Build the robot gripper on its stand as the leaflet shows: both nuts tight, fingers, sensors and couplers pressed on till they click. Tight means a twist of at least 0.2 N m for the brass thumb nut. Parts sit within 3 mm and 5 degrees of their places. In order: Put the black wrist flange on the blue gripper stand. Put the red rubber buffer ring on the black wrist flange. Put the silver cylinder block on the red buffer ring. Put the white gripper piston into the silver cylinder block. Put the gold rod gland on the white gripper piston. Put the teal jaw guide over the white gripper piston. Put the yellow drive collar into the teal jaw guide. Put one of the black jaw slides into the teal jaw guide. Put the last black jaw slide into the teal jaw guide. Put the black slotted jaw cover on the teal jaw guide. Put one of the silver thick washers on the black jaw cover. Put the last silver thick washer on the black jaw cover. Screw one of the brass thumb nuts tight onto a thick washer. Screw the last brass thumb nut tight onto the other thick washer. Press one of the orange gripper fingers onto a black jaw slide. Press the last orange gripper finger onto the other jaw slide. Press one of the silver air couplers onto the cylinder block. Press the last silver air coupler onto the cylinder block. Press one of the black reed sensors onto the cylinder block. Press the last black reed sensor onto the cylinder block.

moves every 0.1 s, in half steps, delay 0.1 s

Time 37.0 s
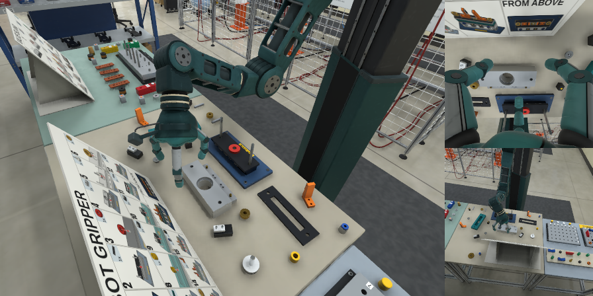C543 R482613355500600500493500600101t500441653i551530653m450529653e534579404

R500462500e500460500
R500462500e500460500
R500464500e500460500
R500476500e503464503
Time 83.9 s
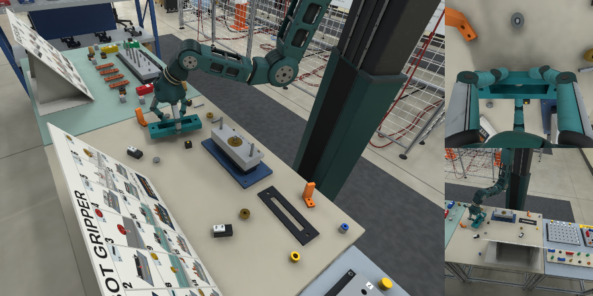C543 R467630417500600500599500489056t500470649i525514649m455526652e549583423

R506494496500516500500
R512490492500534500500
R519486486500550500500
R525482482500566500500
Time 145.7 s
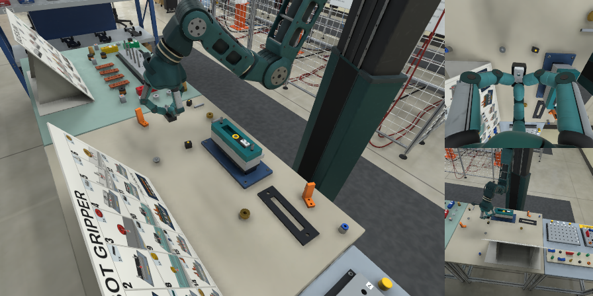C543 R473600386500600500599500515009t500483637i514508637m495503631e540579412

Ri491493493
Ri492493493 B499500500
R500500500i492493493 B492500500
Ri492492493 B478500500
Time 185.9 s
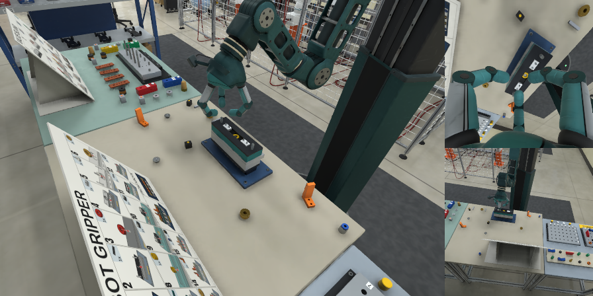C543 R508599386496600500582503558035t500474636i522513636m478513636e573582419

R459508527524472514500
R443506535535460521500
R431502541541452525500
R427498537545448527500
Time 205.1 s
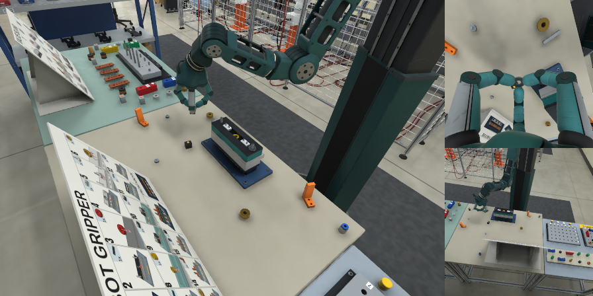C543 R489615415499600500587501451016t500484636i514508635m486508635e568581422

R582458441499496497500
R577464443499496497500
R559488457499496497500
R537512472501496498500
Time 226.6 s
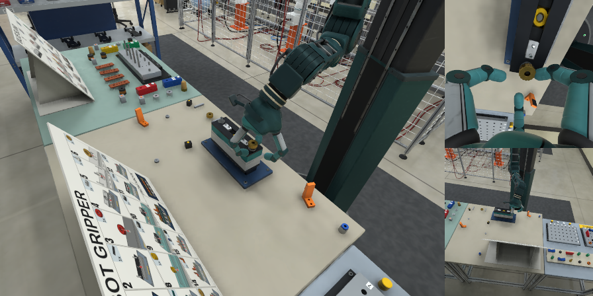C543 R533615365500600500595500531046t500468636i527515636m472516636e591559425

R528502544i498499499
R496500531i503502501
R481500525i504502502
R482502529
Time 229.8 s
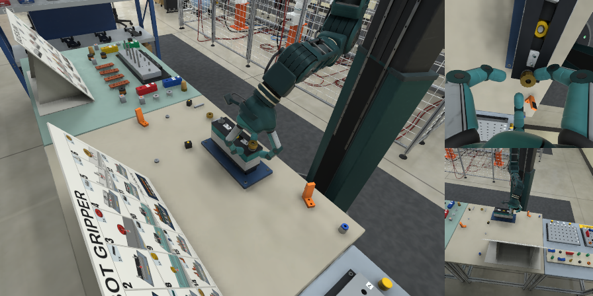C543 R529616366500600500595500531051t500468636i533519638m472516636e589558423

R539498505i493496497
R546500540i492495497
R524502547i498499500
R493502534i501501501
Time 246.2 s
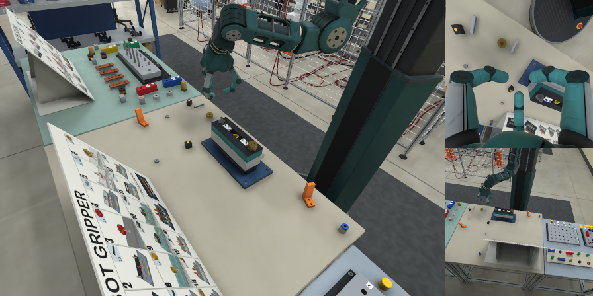C543 R501612430501600499559498419040t500472636i525514636m475514636e578557427

R481588553501476503500
R485586542503476503500
R494568526503482503500
R503546510501490503500
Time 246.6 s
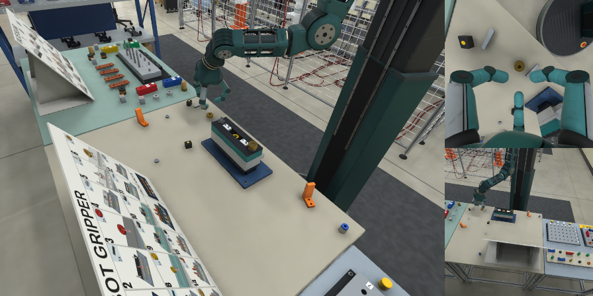C543 R496630441502600499571499430040t500472636i525514636m475514636e576557429

R503528503501494503500
R502516505
hold
hold
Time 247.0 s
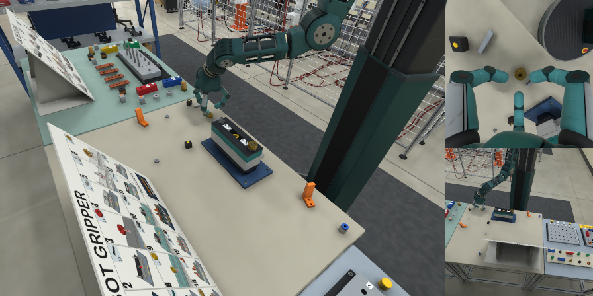C543 R496634441500600500573500432040t500472636i525514636m475514636e575557429

hold
hold
hold
hold
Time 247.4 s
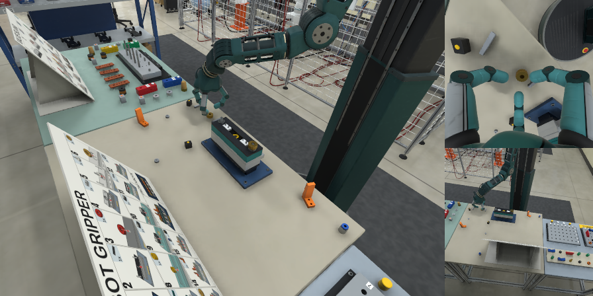C543 R496634441501600500573499432040t500472636i525514636m475514636e575557429

hold
hold
R502500501
R503500497
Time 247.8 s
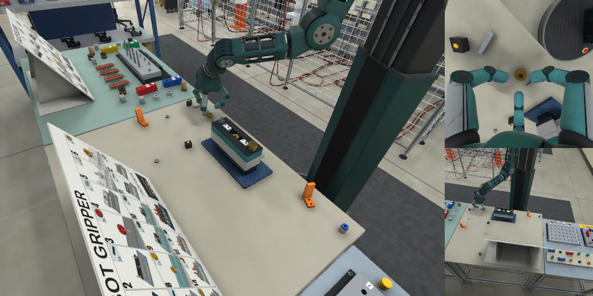C543 R496634441500600500573500432040t500472636i525514636m475514636e575557429

R506498496
hold
hold
hold
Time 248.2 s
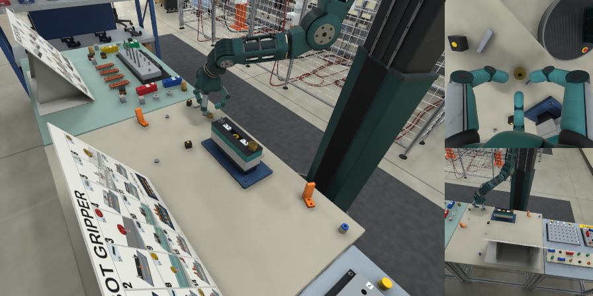C543 R497634440500600500573500432040t500472636i525514636m475514636e576557429

hold
R504518502499498502500
R508532501
R508534501500498500500
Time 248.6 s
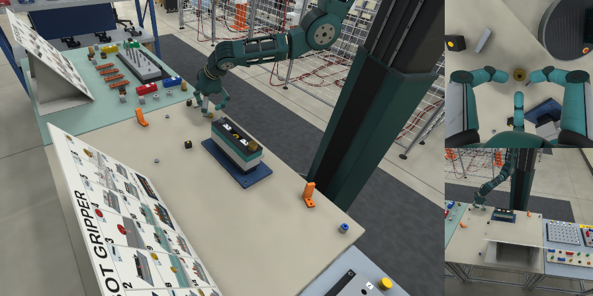C543 R497637440500600500574500433040t500472636i525514636m475514636e575557429

R504528502
R504516502
R504506502
hold
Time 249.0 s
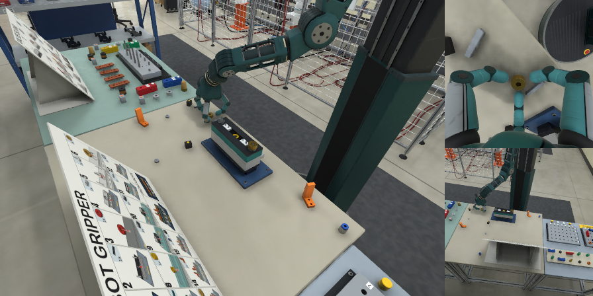C543 R497641440500600500574500433040t500472636i525514636m475514636e574556429

hold
R504498502t500503500i498499500m502499500
R504496502500498500500t500509500i493496500m507496500
Rt500511500i490494500m510494500
R504500502500500500500t500503500i495497500m504497500
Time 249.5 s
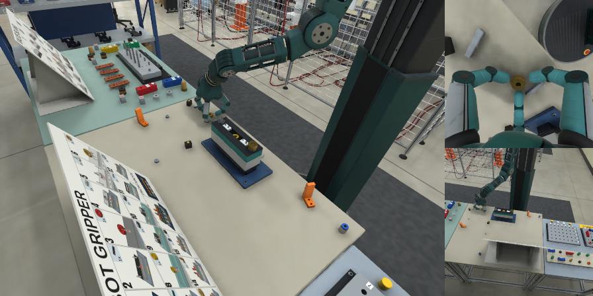C543 R497641440500600500575500434031t500478636i521512636m479512637e574556429

R504500502t500500499i498499498m503498498
Rt500502497i495497496m506497495
Rt500506496i491495494m509495493
hold
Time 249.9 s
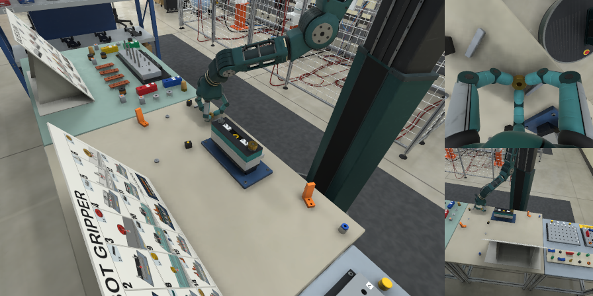C543 R498641440500600500575500434021t500481635i517510635m484509635e574557429

Rt500505499i493496497m507496497
Rt500503500i495497498m505497498
Rt500503499
R504498502i495497497m506497497
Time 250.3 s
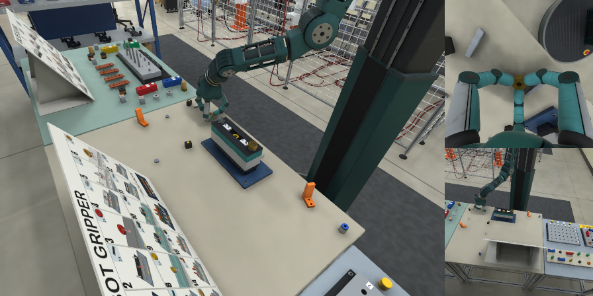C543 R498641440500600500575500434020t500482635i516509635m484509635e574556429

R504492502
R502482501
R504470502
R504464502
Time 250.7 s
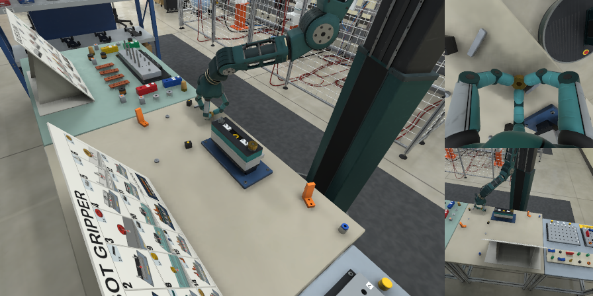C543 R497638440500600500575500434020t500482635i516509635m484509636e576557429

R502476501
R502492501
hold
hold
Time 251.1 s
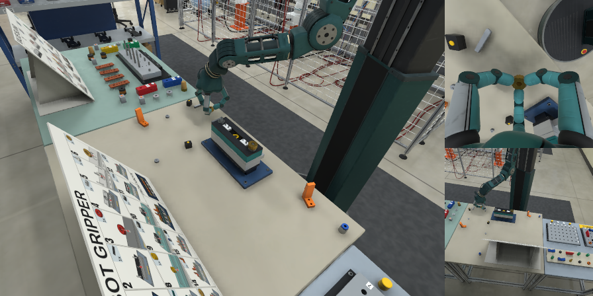C543 R498634440500600500575500434020t500482635i516509635m484509636e577557429

hold
hold
R503500503
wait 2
R502500501
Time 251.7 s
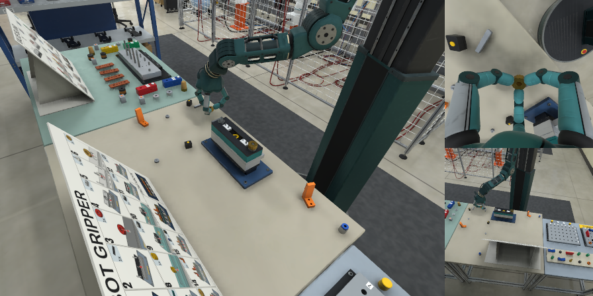C543 R497634440500600500575500434020t500482635i516509635m484509636e577557429

hold
R503496499
R505478493499494502500
R509456484499488502500
R511430472500480500500
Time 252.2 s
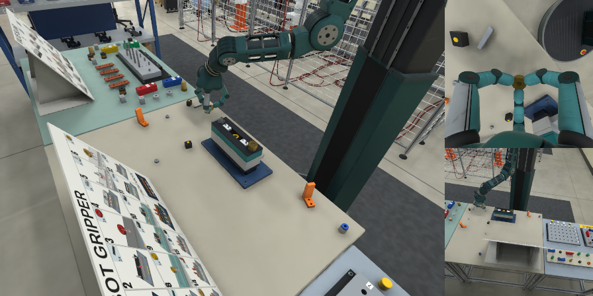C543 R498629438499600500578500437020t500482635i516509635m484509636e580558429

R512410464500474500500i494497497m506497496
R514402456500468500500t500504498i493496496m507496495
R516408444499464497500t500505497i492496495m508495494
R520434424499456497500i492496495m509495494
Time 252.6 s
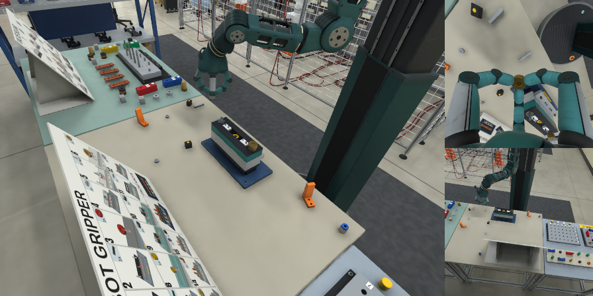C543 R500608428499600500590501456020t500482635i516509635m484509636e585558428

R525462407498450499500i492496495
R529484395498446499500i492496495
R529500397498448499500i492496495
R520520424498462499500i492496495
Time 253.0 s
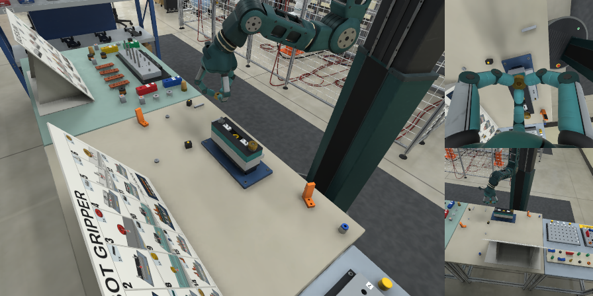C543 R506603407500600500600500494020t500482635i516509635m484509636e588559427

R513534458498478499500
R508528480498490499500
R506516491498496499500t500504498i493497496m507496495
Rt500503498i494497496
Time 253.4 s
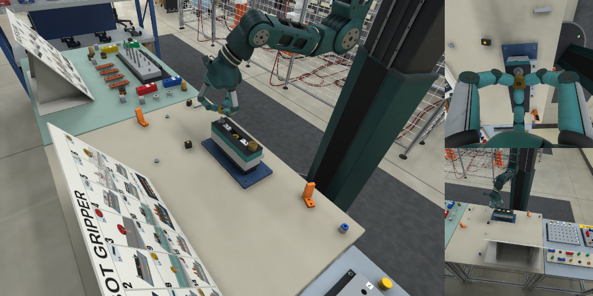C543 R508609400500600500600500505020t500482635i516509635m484509636e589559427

R502502501i495498497m506497496
Ri494498497
Ri494498497
hold
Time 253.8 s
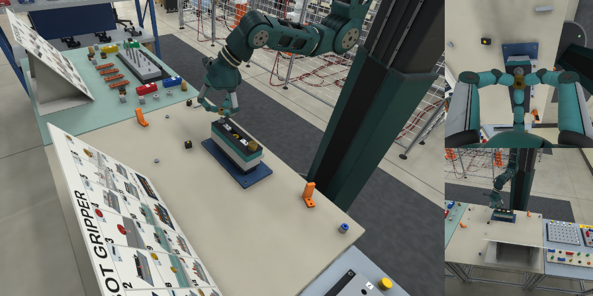C543 R507609400500600499600500505020t500482635i516509635m484509636e589559427

hold
hold
R504508502501498503500
R504516500
R504516500
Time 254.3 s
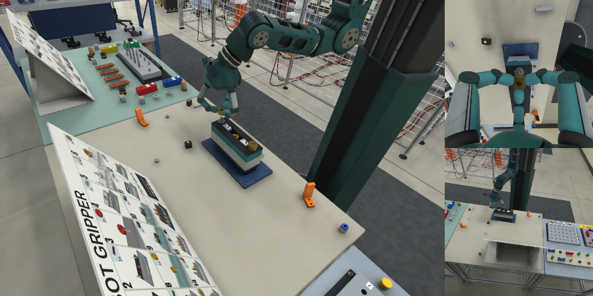C543 R508610400500600500600500505020t500482635i516509635m484509636e589559427

R502512501
R502510501
R502512501t500503499i494497496m507497496
R502514501i493497496m508496495
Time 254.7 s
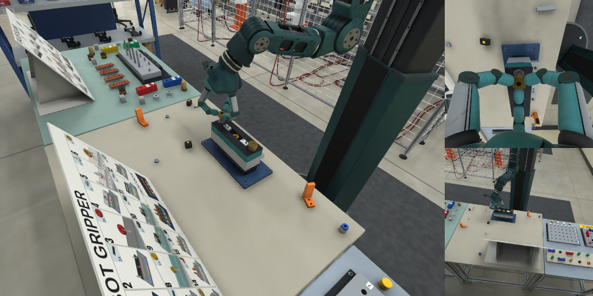C543 R507612400499600500600501506020t500482634i516509635m484509635e589559427

R504516502t500504499i492496495m509496495
R503518503501500498500i491496495m509495494
Ri491496495
Ri491496495
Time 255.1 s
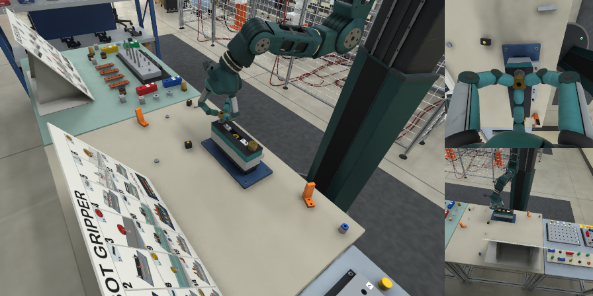C543 R507612400498600500600502506020t500482634i517510634m484509635e589559427

hold
hold
R501510503i491496496
R501502503
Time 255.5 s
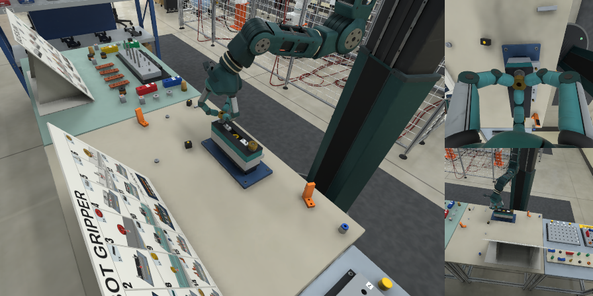C543 R507612400498600500600502506020t500482634i517510634m484509635e589559427

hold
hold
R506504502i491496495
R507504503
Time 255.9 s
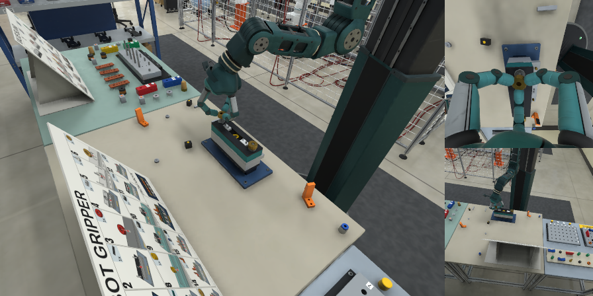C543 R507612400499600500600501506020t500482635i517510635m484509635e589559427

R507504505
Ri491496495m509496494
R505504504i491496495m509496494
R504504502i491496495m509496494
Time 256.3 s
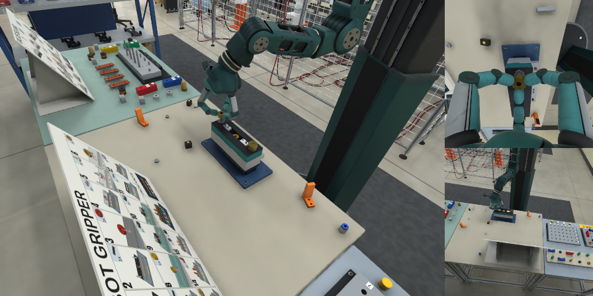C543 R507612400499600500600501506020t500482635i516509635m484509635e589559427

Ri491496494m509496494
Ri491496494m509496494
R504504500i491496494m509496494
R506508500i491496494m509496494
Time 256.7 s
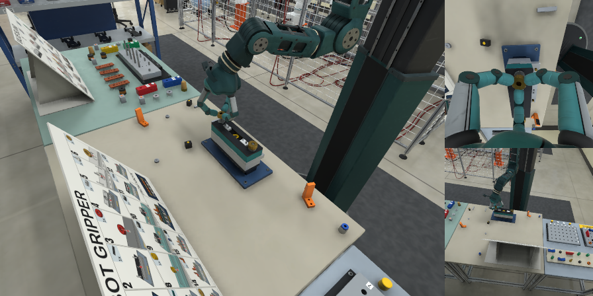C543 R507612400499600500600501506020t500482635i516509635m484509635e589559427

R506510500i491496494m509496494
R506510500i491496494m509496494
Ri491496494m509496494
R506504500i491496494m510496494
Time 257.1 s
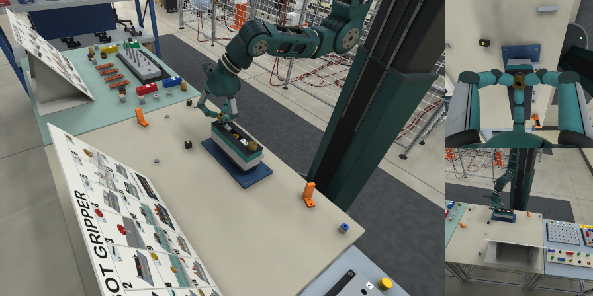C543 R507614400499600500600501505020t500482635i516509635m484509635e589559427

Ri491496494m509496494
Ri491497495m509496495
Rt500505498i491497495m509496495
Ri491497495m509496495
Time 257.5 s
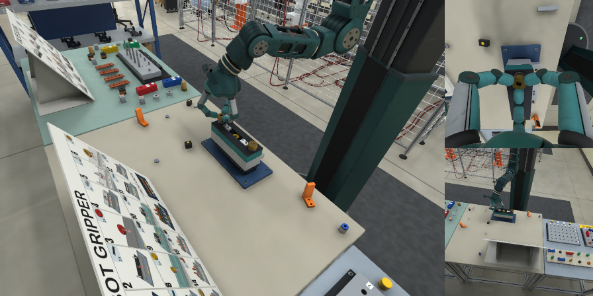C543 R507614400499600500600501506020t500482635i516509635m484509635e589559427

R504500502i491497494m509496494
Ri491497495m509496494
Ri491497494m509496494
Ri491497494m509496494
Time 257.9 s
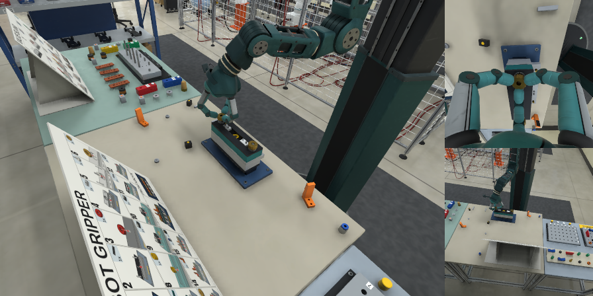C543 R507614400499600500600501506020t500482635i516509635m484509635e589559427

R504500502i491497494m509496494
Ri491497494m509496494
Ri491497494m509496494
Ri491497494m509496494
Ri491497494m509496494
Rt500502499i496498498m504498498
R504502500t500499500i500500501m500500501
R506504500i501501500m499501500
Rt500498500i502501500m498501500
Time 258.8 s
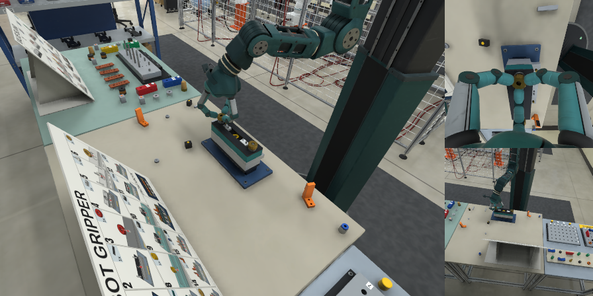C543 R507614400499600500600501506022t500481635i517510636m484509636e589559427

R487504488t500497500i502501499m498501499
R461506469t500496501i503502500m497502500
R463504470t500490501i507504500m492505500
R488500482t500490502i504502500m491505501
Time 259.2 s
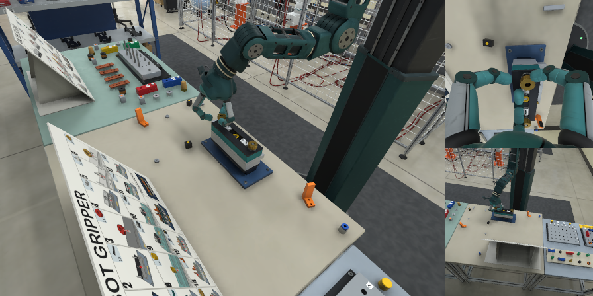C543 R503615397500600501600500506038t500475636i530517639m480512636e583558424

R511500489t500492501i500500498m492504501
R523500492
R525500491i496498498
R522500487i494497498
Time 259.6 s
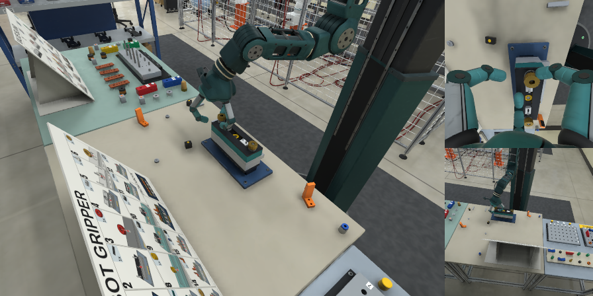C543 R505615396500600500600500506052t500468637i534520638m473516636e586558425

R516500483i493496498
R511502479i492496498
R524500495i492495498
R550500520i491495498
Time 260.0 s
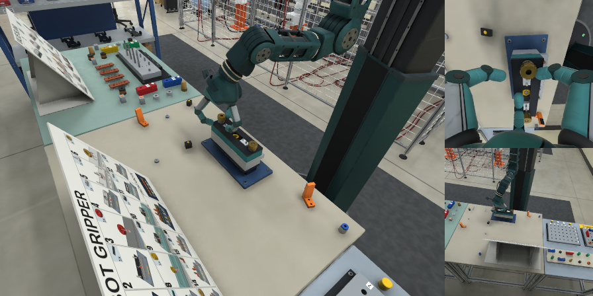C543 R509615393499600500600501506049t500468637i529517637m472516636e588559426

R547502534i496498499
R518500529i501500500
R497500523
R492502529t500503498i502501500
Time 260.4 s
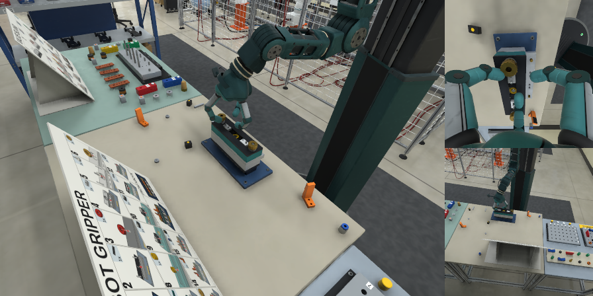C543 R514614397499600499600501507048t500465638i526515636m472516636e594559429

R496504535
R502504538t500505497
R510504539t500507497
R517504539t500509496
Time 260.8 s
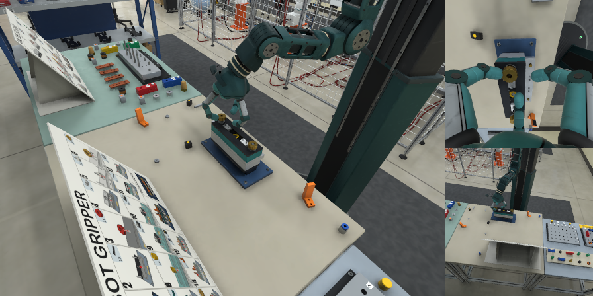C543 R513614400498600500600502507052t500460639i527516636m472516636e594559429

R497506544t500512495
R463506548t500515494
R453502531t500510496
R471500501t500499501
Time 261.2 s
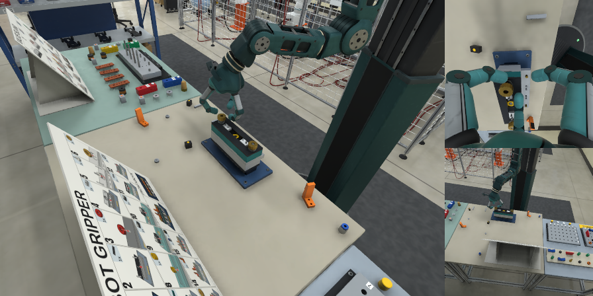C543 R508615408500600500600500506044t500473634i527516636m471516637e590559428

R486500486t500495503
R482498480
R477500482
R477502488m505497499
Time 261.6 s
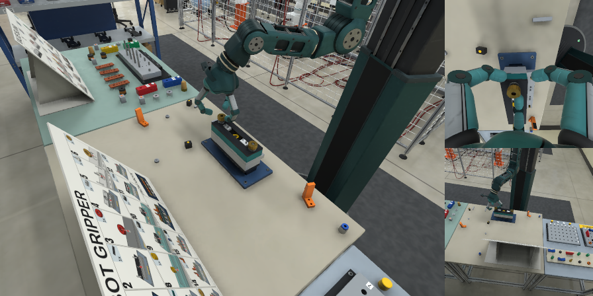C543 R505615405500600500600500506051t500468637i527516636m467519638e588559427

R477500497m507496498
R476500505
R483500489m508496498
R493500454m508495497
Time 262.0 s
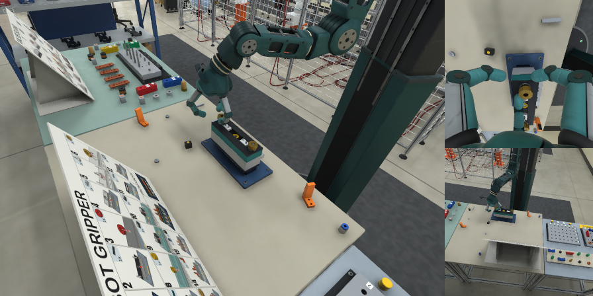C543 R501615402499600500600501506047t500468637i527516636m472516637e583558425

R507500451m503498499
R515500478m498501500
R524502495m497502501
R532502496
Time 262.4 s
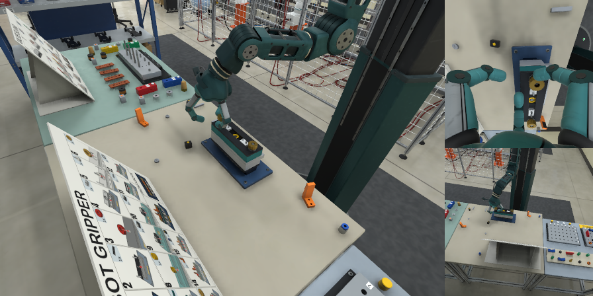C543 R501615397499600500600501506048t500468637i530517637m474515636e583558424

R536502486
R535502477i497498499
R528500473
R518500471i494496498
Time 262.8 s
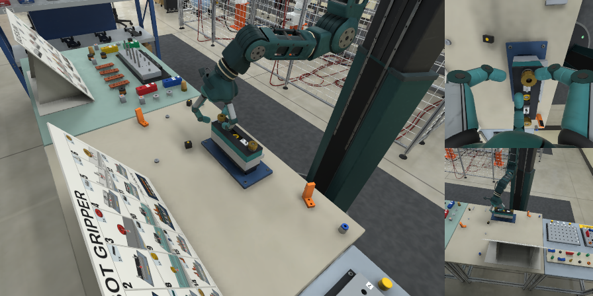C543 R507615395500600500600500506051t500468637i532519638m473516636e587558425

R525502491i492496498
R546502525i492496498
R543502543i498499500
R512502539i502501500
